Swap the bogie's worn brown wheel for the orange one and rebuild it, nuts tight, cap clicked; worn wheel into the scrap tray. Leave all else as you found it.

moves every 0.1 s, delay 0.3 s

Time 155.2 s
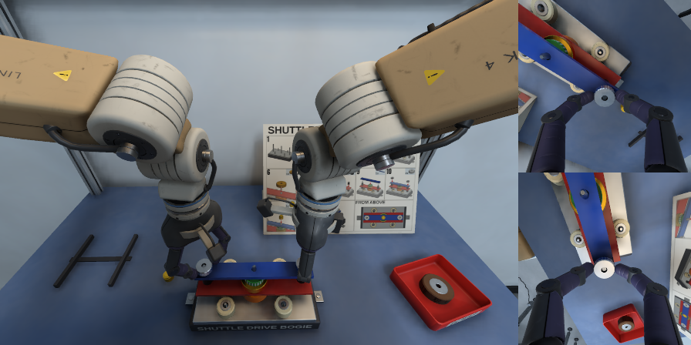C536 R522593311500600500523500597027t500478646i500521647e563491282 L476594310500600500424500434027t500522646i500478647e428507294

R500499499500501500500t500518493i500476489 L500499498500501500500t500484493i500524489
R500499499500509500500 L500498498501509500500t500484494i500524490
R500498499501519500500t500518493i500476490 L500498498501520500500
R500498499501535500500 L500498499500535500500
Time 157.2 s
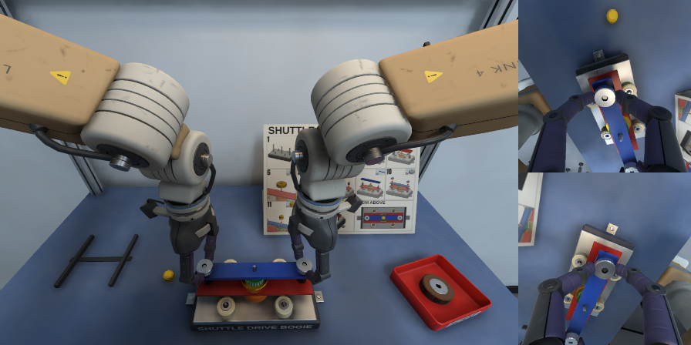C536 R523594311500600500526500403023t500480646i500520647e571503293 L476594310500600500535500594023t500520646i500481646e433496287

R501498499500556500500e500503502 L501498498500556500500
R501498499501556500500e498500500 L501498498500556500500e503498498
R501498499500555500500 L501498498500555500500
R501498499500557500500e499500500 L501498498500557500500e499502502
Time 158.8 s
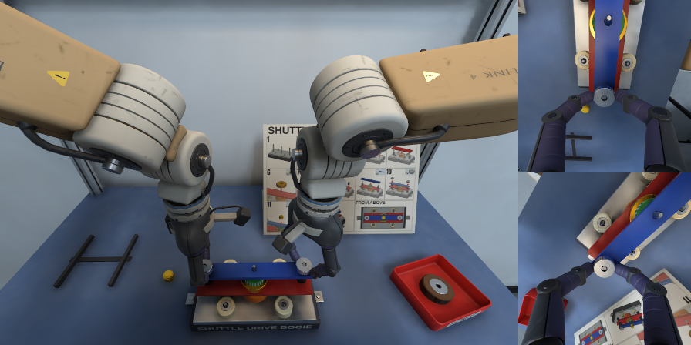C536 R522594311500600500428500569027t500477646i500521647e572507295 L477594310500600500518500402027t500522646i500478647e437491281

R500499499500444500500 L500499499500443500500
R500498498500443500500 L500499499500443500500
R500498498500443500500i500499500e496491494 L500499499500444500500
R500499499500444500500 L500499498500445500500
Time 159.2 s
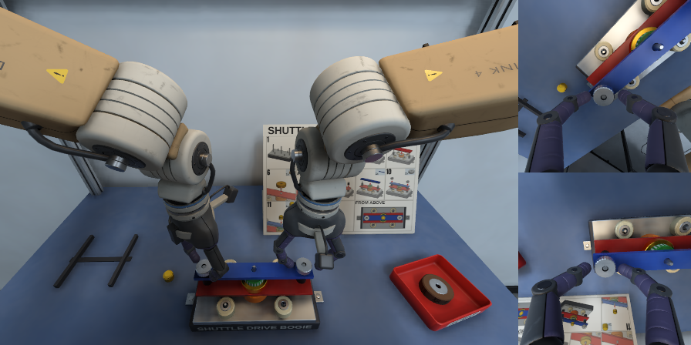C536 R523594311500600501400500498037t500473646i500527647e571504293 L477593310500600500582500443036t500526646i500473647e434494285

R500499499500444500500 L500499498501444500500e498506505
R501499499500443500500 L500499499501443500500
R501498499501443500500 L500499499500443500500
R500498499501444500500e493492493 L500499499500444500500
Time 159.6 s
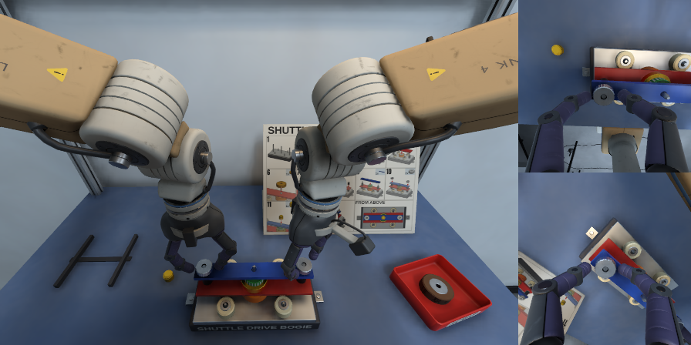C536 R522593311500600500432500426036t500473646i500526647e570500290 L477593310500600500598500520035t500526646i500474647e431497288

R500499499500443499500 L500499499500443500500
R500499498500443499500 L500499498500442500500
R500498499500444500500 L500499498500443500500e498508505
R500498499500443500500 L500498499500443500500
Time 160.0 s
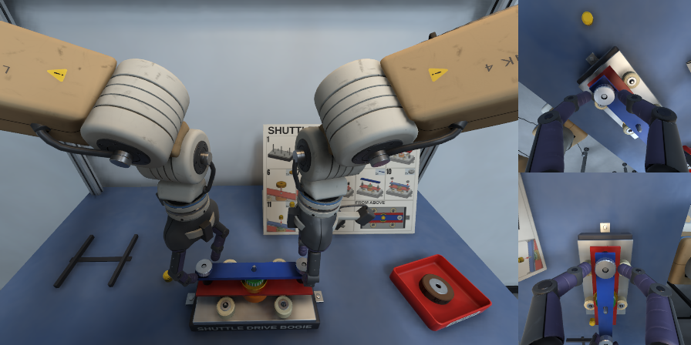C536 R522593311500600501507501400036t500473646i500526647e568497288 L477594310500600500553500585035t500526646i500474647e429500290

R501499499500443500500e492492492 L500498499500444500500
R500499498500444500500e495495496 L500499499500444500500
R500498499500445500500 L500499499500444500500
R500499499500443500500e501502501 L500499499500443500500e500503502
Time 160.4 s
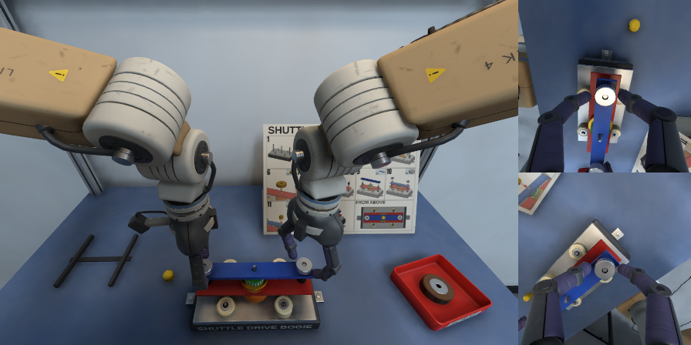C536 R522593311500600500577500437036t500473646i500526647e565494285 L476593310500600500474500597035t500526646i500474647e428503292

R500499499500444500500 L500499499500444500500e501499499
R500499498500444500500e501502502 L501499498500445500500
R500498499500443500500 L501499498500443500500e501500500
R501499499500443500500e502502503 L500499499500443500500
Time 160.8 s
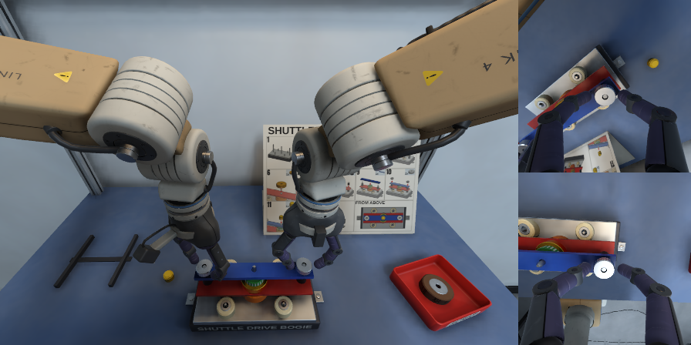C536 R523593311501600500599499513036t500473646i500526647e564492283 L476593310500600500412500548035t500526646i500474647e428506294

R501499499500446500500t500505500i500495500 L500499499500446500500t500495500i500506500
R500500499500457500500 L500500499501457499500e499503502
R500501499500472500500t500505500i500495500 L500501499501471500500t500495500i500506500e501497498
R500500499500487500500t500500499i500495500 L500499499500486500500t500499500i500506500
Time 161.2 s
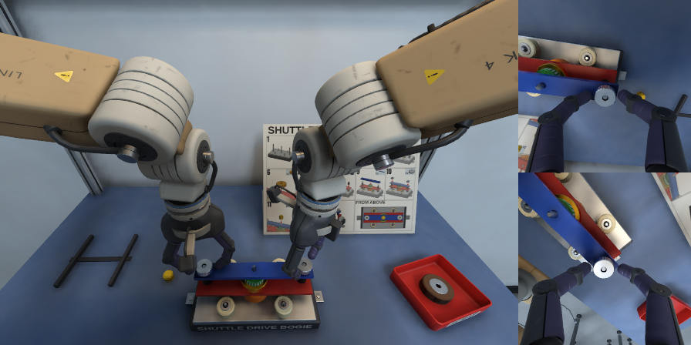C536 R523593311500600500560499580036t500473646i500526647e564492283 L476594310499600500404499471035t500526646i500474647e428506294

R501499499500495500500t500499500i500494500 Lt500497499i500505498
Rt500506498i500491497 Lt500491497i500514495
Rt500514496i500483493 Lt500485494i500521491
Rt500519493i500477489 L500499498t500490497i500513495
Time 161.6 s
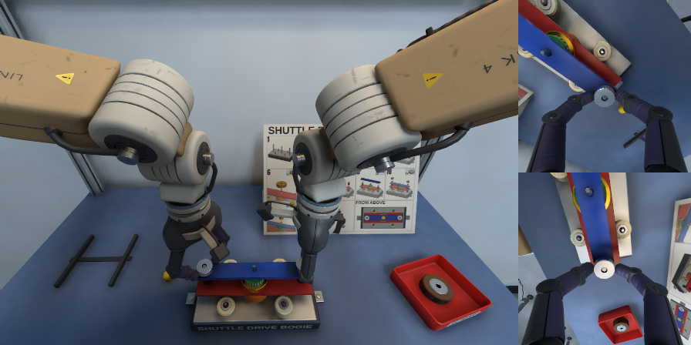C536 R523594311500600500520500598027t500477646i500521647e563491283 L477594310500600500427500432027t500522646i500479647e428506294

Rt500517494 Lt500492498i500510497
R500499499500505500500t500517494i500476490 L500499498500505500500t500493498
R500499499500514500500 L500499499500513500500
R500498499500527500500 L500499499500527500500i500511496e502494497
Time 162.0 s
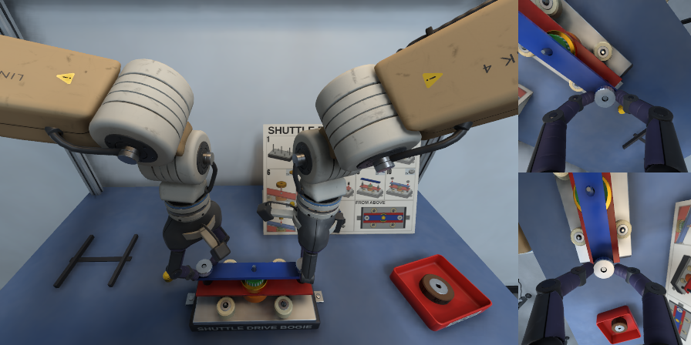C536 R523594311500600500519500598023t500479646i500519646e563491282 L477594310500600500427500431024t500521646i500481646e428506293

R500499499501542500500 L500499499500543500500
R500499499501552500500 L500499498500552500500
R500498499500556501500 L500499499500556500500t500491497i500513496
R500499499500557501500 L500498499500557500500t500489496i500515494e505491494
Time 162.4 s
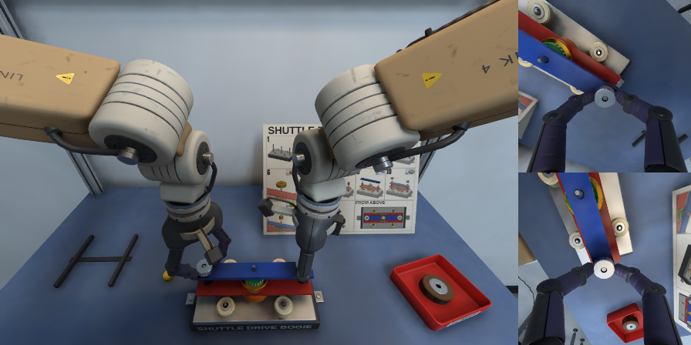C536 R523594311500600500538500593023t500479646i500519646e563492283 L477594310500600500415500447024t500521646i500480647e428505293

R500499500500557500500 L500498499500557500500t500488496i500517494
R500498500500557500500 L501498499500556500500t500486495i500519492
R500498500500557500500 L501499499500557500500t500485494i500522491
R500499500500555500500 L501498499501556500500t500483494i500522491e505492494
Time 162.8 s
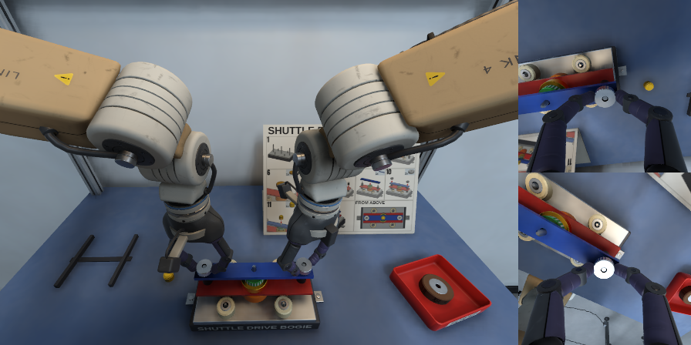C536 R523594311500600500592500540023t500479646i500519646e567496287 L476594310500600500402500521024t500521646i500481646e429502291

R500499500500557500500 L501498499500557500500
R501498500501557500500 L501498499500556500500
R501498500501556500500 L501498499500556500500e506492493
R501499500500555500500 L501498499500556500500
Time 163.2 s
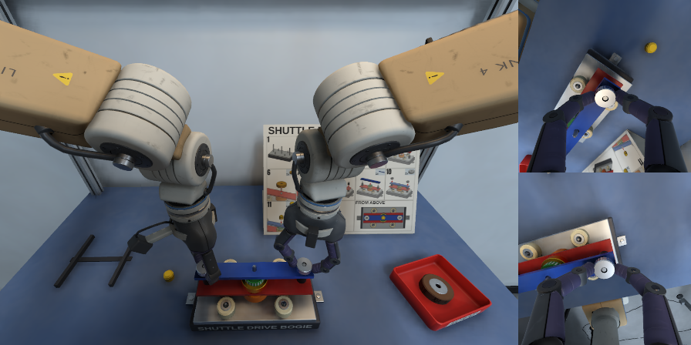C536 R523594311500600500592500462023t500480646i500519647e569499290 L476594310500600500448500585023t500521646i500481646e431499289

R501498500500557500500e500508505 L502498498500557500500
R501498500500558500500 L502498498500557500500
R501499500500557500500 L502498498500557500500
R502499500500557500500 L501498498500557500500
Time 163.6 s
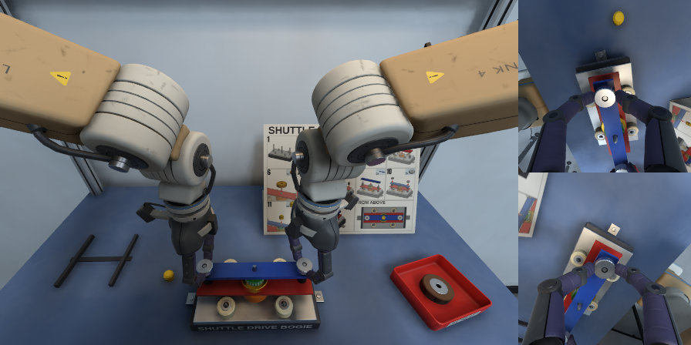C536 R522594311500600500537500407023t500480646i500519647e571503293 L476594310500600500525500597023t500521646i500481646e433495286

R502498499500556500500e499503502 L501498498500556500500
R501498499500556500500e498498499 L501498498500556500500e501500500
R501498499500556500500 L501498498500556500500e499503503
R501498499500555500500e498500500 L501498498500555500500
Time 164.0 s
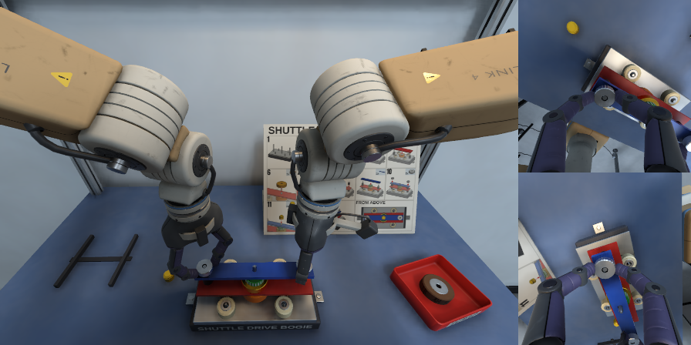C536 R522594311500600500457500410023t500480646i500520647e572507295 L476594310500600500588500548023t500520646i500481646e436492283

R501498499500556500500 L501498498500556500500e500502502
R501498499500556500500e498500500 L501498498500556500500t500485494i500524490
R501498499500557500500e498499499 L500498498500557500500e498504503
R501498499500557500500 L500498498500557500500
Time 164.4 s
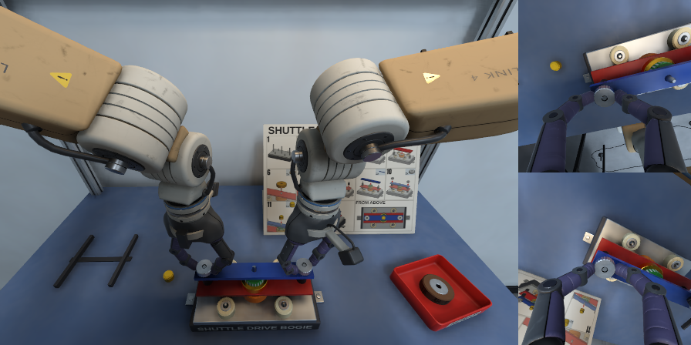C536 R522594311500600500405500469023t500480646i500520647e572507295 L476594310500600500595500470023t500520646i500481647e436492282

R501498499500556500500e499502501 L500498498500556500500
R500498499500544500500t500508497i500487495e498496498 L500498498500544501500t500493498i500513496
R500497499500523500500t500501500i500500501 L500497498500524501500t500499500i500501500
R500497499500495500500t500498500i500502500 L500497499500495500500t500502500i500498500
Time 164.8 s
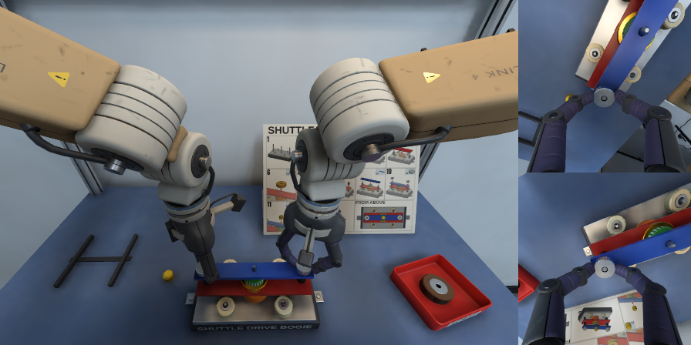C536 R522594311500600500412500547023t500480646i500520647e572507295 L477594310500600501544500410023t500520646i500480647e436492283

R500497499500467500500t500496500i500504500 L500497499500467499500t500504500i500497500
R500498499500450500500t500495499i500506499 L500498499500449499500t500506500i500495499
R500499498500445500500t500495500e496491494 L500499499500444500500t500505500
R500499498500443500500t500498500i500503500 L500499499500444500500t500503500
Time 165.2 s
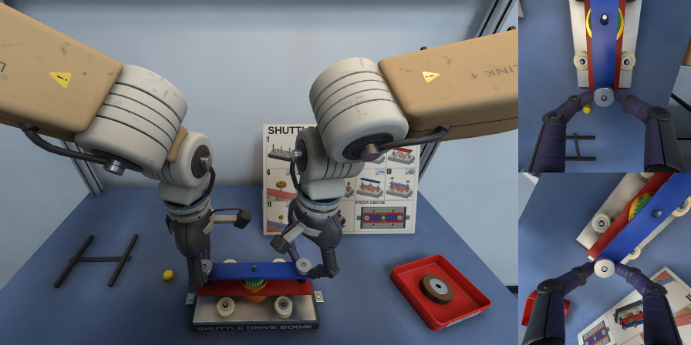C536 R522594311500600500433500574026t500478646i500521648e571506294 L476594310500600501511501401026t500521646i500478647e437491282

R500499498501444500500 L500499499500444500500i500499500
R500499499501444500500 L500499499500444500500
R500499499500444500500e494492494 L500499499500443500500
R500498499500444500500 L500499499500444500500
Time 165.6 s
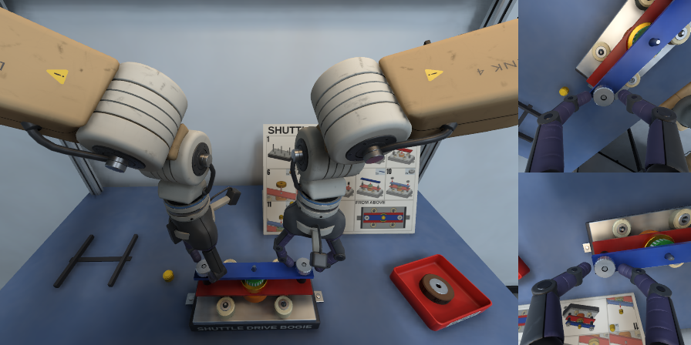C536 R522594311500600500400500507037t500473646i500526647e570502292 L477594310500600500576500436036t500527646i500474647e434494285

R500498498500443499500 L500499498500444500500e498506505
R501499499500443499500 L500498498500444500500
R501499499500443500500 L500499498500443500500
R500499499500444500500 L500499499500443500500
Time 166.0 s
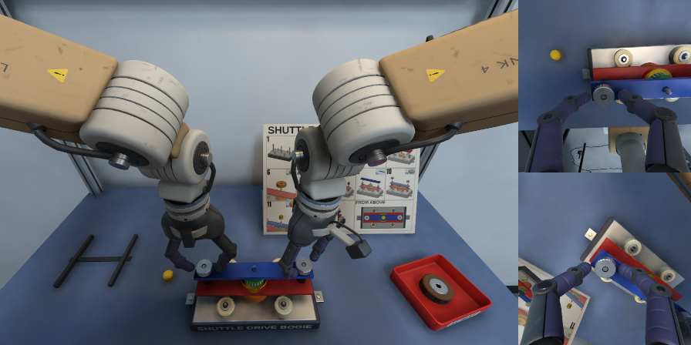C536 R522594311500600500425500433036t500473646i500527647e569499289 L477594310500600500599500511037t500527646i500473647e431497288

R500499499500444500500e493492492 L500499499500443500500
R500498499500443500500 L500499499500443500500
R500498498500443500500 L500499499500444500500
R500499498500442500500 L500499499500443501500e500507505
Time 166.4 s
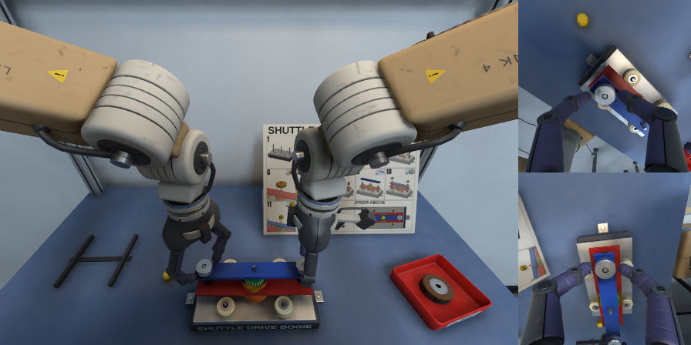C536 R523594311500600500496500400036t500473646i500527647e567496287 L477594310500600500561500579037t500527646i500473647e429500290

R500499499500444500500e497498498 L500499499500443501500
R501499499500445500500 L500499499500444500500
R500499499500443501500e501501502 L501499499500443500500
R500498499500444500500 L500499498500445500500e500504503
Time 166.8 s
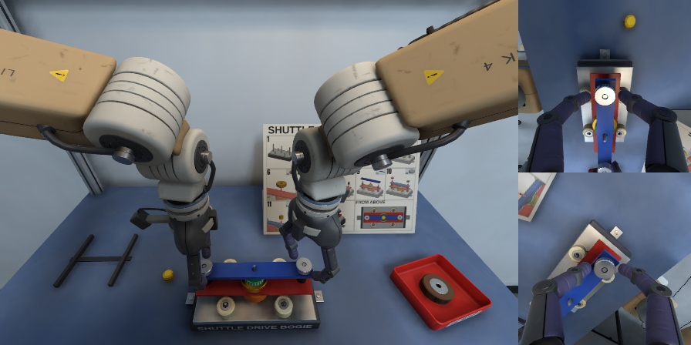C536 R522594311500600500571500430036t500473646i500527647e564492284 L477594310500600500484500599037t500527646i500473647e428504292

R500498499500444500500e501502502 L500499498500444500500e501499500
R500499499501443500500 L500499498500443500500
R500499499500444500500e502503503 L500498499500444500500e501500500
R501499499500443500500 L500498499501443500500e501500500
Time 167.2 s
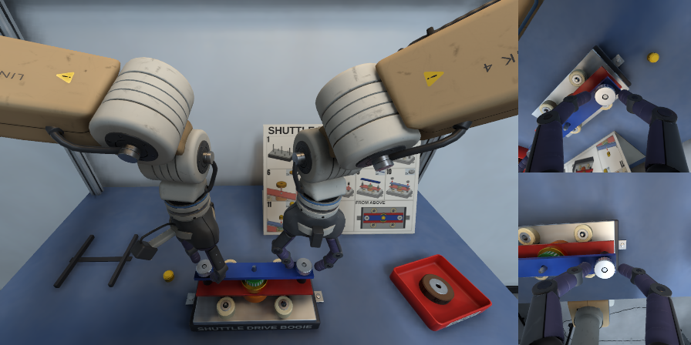C536 R522594311500600500600500502036t500473646i500527647e563492283 L477594310500600500418500557037t500527646i500473647e428507294

R500499499500443500500e501502502 L500499499501443500500e500501501
R500499499500451500500t500505500i500494499 L500500499500451500500t500495500i500505500e500502501
R500500499500466500500 L500501499500465499500
R500501499500479500500t500505500i500494500 L501500499500479500500t500495500i500505500
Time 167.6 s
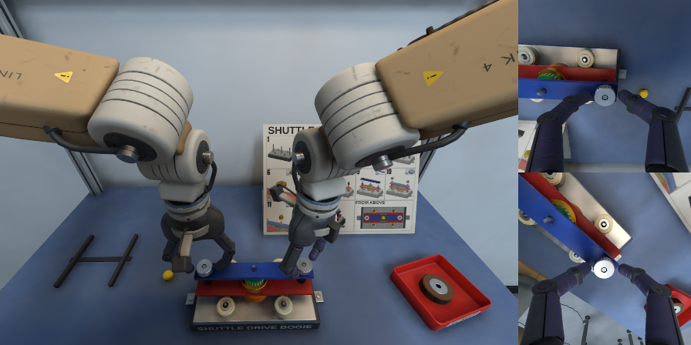C536 R522594311500600500568500574036t500473646i500527647e564492283 L476594310500600500402500480037t500527646i500473647e428506294

Rt500499500i500495500 Lt500495500i500505500
Rt500499500i500495500 L501499499500498500500t500499500i500505500
Rt500506498i500492497 Lt500499500i500501500
Rt500514496i500485494 L500499499t500493497i500510496
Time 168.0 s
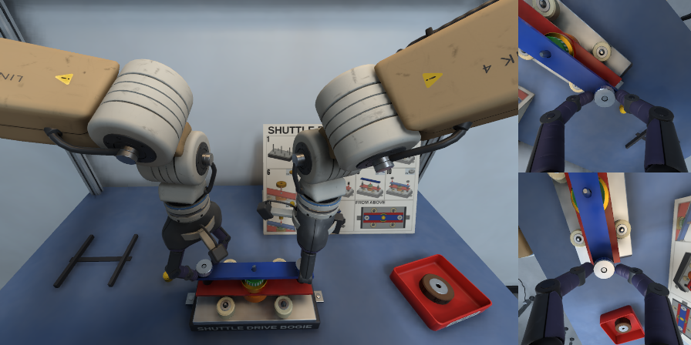C536 R522594311500600500520500598028t500477646i500522646e563492283 L477594310500600500426500432028t500523646i500478647e428507294

R501499499500505500500t500515495i500483493 L500499499500505500500t500482493i500522490
R501498499500513500500t500515495i500481493 L500499499500514500500t500473487i500536480
R500498499500527500500t500516495i500480492 L500499499500527500500t500469484i500542475
R500498499500542500500 L500498499500542500500
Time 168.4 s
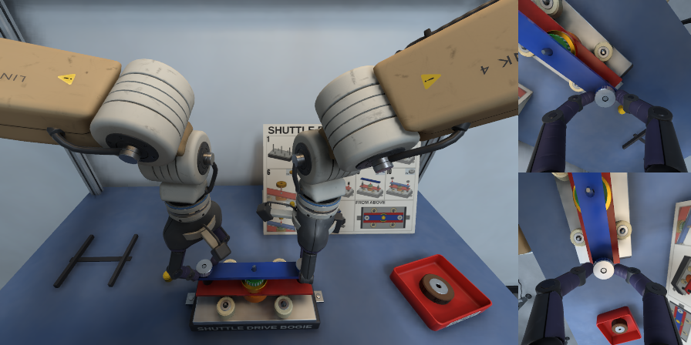C536 R522594311500600500519500598024t500478646i500519646e563492283 L477594310500600500427500431024t500521646i500480646e428507294

R501498499501552500500 L501498499500553500500e503491495
R501498499501556500500t500518493i500475489 L501498499500556500500t500470484
R500499499500557500500t500522490i500471486 L501498499500557500500
R500499500500557500500t500525489i500467483 L501498499500557500500
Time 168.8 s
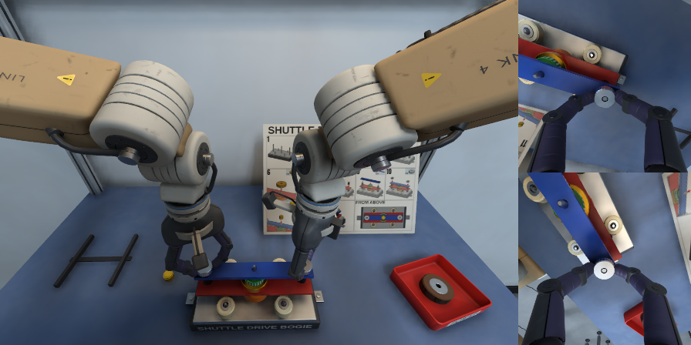C536 R522594311500600500560500580023t500479646i500519646e564493285 L477594310500600500405500470022t500520645i500481646e428506294

R500498500500557500500t500527487i500463480 L501498499501557500500e505490494
R501498499500557500500t500529485i500459476 L501498499500557500500
R501498499501557500500t500530484i500458474 L501498499500557500500
R500498500501557500500e503507505 L502498499500557500500
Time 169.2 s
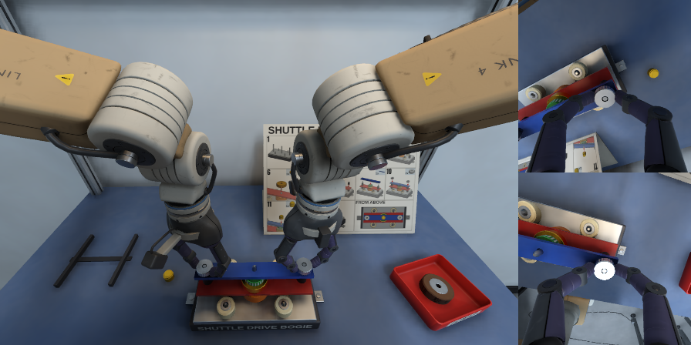C536 R522594311500600500599500512022t500480646i500519646e567497288 L476595310500600500412500548021t500520645i500481646e429503292

R500498499500557500500 L502497499500557500500
R500498499500555500500 L502498499500556500500e507491493
R501498500500556500500 L502498499500557500500
R500498500501557500500 L502497499501557500500
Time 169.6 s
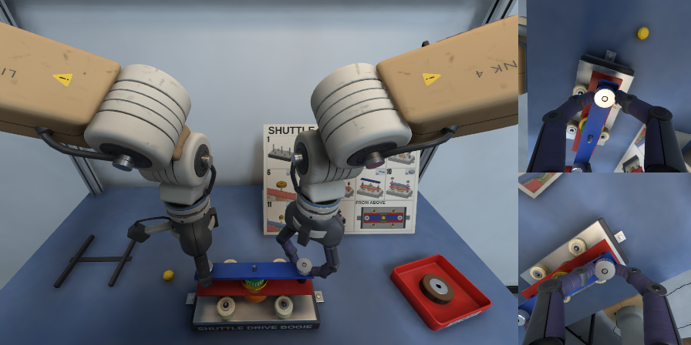C536 R523595311500600500577500436022t500481645i500519646e569500291 L476595310500600500474500597021t500520645i500481646e431499289

R500498500501557501500 L502497498500557500500
R500497500501556501500e503507504 L502498498500556500500e507492493
R500497500500557500500 L502498498500557500500
R500498500500556500500 L502497498500556500500
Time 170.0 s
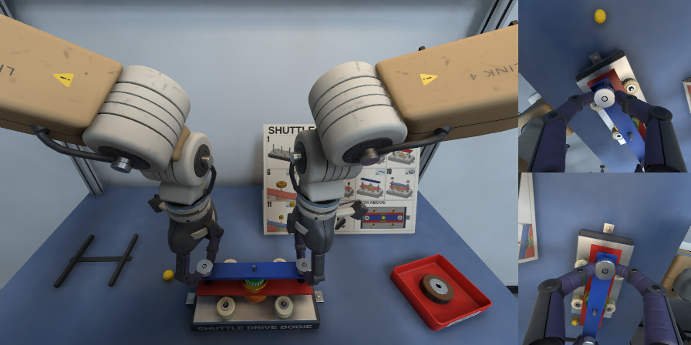C536 R523595311501600500508500400022t500481645i500519646e571504293 L476595310499600500552500586021t500519645i500481646e433496287

R500498500500556500500e500500500 L502497498500556499500
R500497500501556500500 L501497498500557499500e501499499
R500497500501555500500e498498499 L501497498500556500500
R500497500501557500500e500500500 L501498498500557500500e500502502
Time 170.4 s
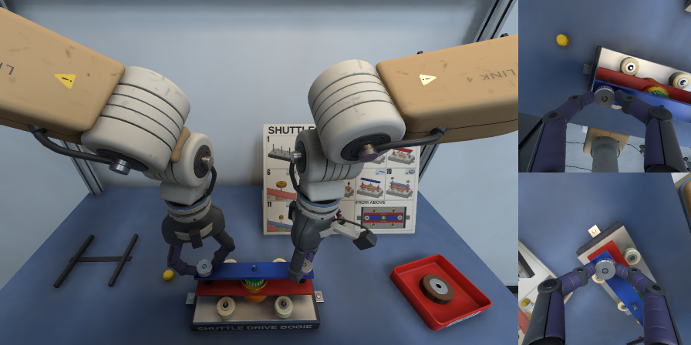C536 R523595311500600500433500426021t500481645i500520646e572508295 L476595310499600500598501521021t500519645i500481646e436493284

R500497500500556500500e500501501 L501498498500556500500e498503503
R500498500500557500500e499499499 L501497498500557500500e498503503
R500497500500558500500 L501497498499557500500
R500497499501556500500e500503502 L501497498499556500500
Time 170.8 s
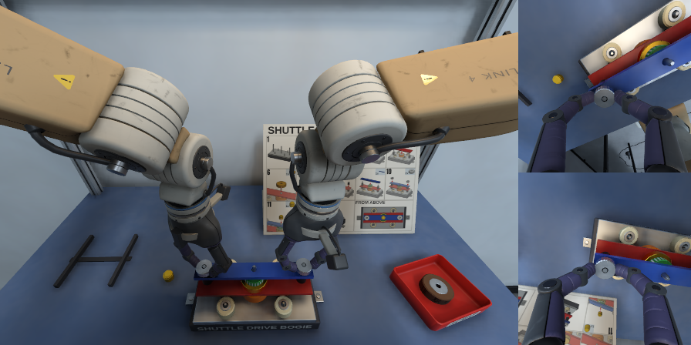C536 R522595311500600500400500495021t500481645i500519646e571507295 L476595310500600501584501445022t500519645i500481646e436492283

R500497499501545500500e500501501 L500497498500545500500
R500497499500524500500 L500497498500524500500t500471485i500542474
R499497499500507500500
L497498499500501500500
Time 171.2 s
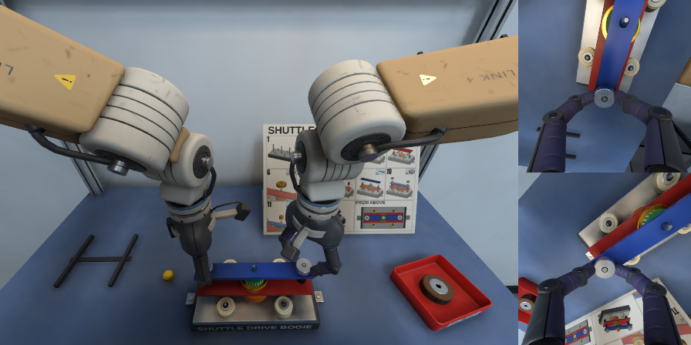C536 R523595311500600500427500568022t500481645i500519646e572508295 L477595310500600500519500402022t500519645i500481646e437492282

hold
hold
hold
hold
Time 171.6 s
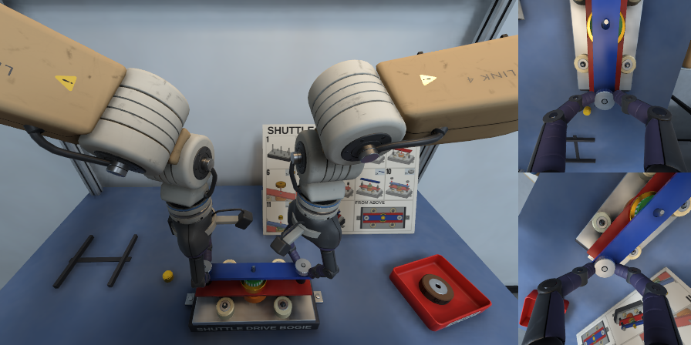C536 R522595311500600500435500576022t500481645i500519646e571508295 L477595310500600501507501400020t500519645i500482646e437491282

R498496499
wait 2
L496496499t500476489i500535481
Lt500491497i500514495
L496496498t500501500i500499500
L496496498500498500500t500503500i500497500
L497497499500490500500t500504500i500496500
L498498499500480500500t500506500i500495500
L499499499500465500500t500506500i500494500
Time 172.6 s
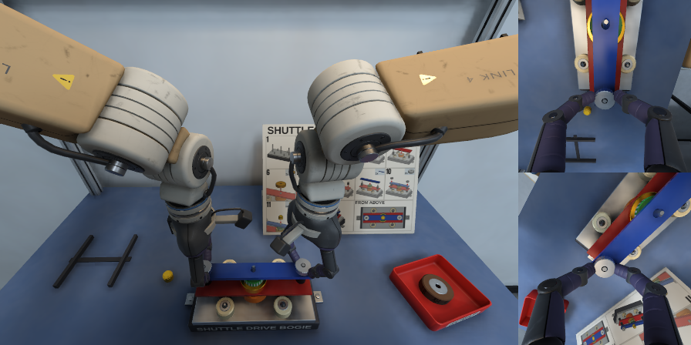C536 R522595311500600500435500576022t500481645i500519646e571508295 L477594310500600501507501400023t500520645i500480646e437491281

L499499499500456500500t500503500i500496500
L499499499500467500500
hold
R498496499 L499499499500498500500
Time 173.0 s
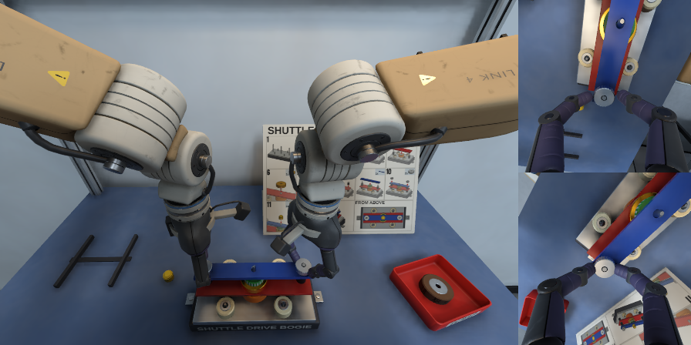C536 R522595311500600500435500576022t500481645i500519646e571508295 L477594310500600501534500406035t500526645i500475646e436492282

hold
hold
hold
hold
hold
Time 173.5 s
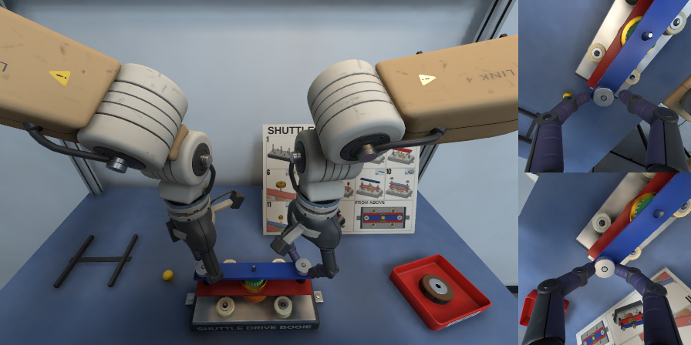C536 R522595311500600500435500576022t500481645i500519646e571508295 L476594310500600500559500419038t500527645i500473646e435493284

hold
L498499499t500496500i500505500
L498500499
hold
Lt500496500i500505500
Li500504500
Lt500496500i500505500
Rt500529485i500457473 Lt500496499i500509498
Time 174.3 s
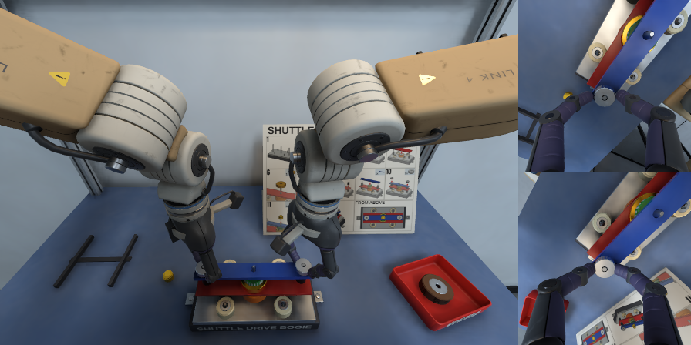C536 R522595311500600500435500576022t500481645i500519646e571508295 L476594310500600500559500419028t500523645i500478646e434493284

L499499498500501500500t500484494i500526489
L499499498500509500500t500473487i500539477
L499499498500519500500t500471485i500542474
L499498498500534500500t500470485i500543474
L499498499500544500500e508494494
L500498499500533500500
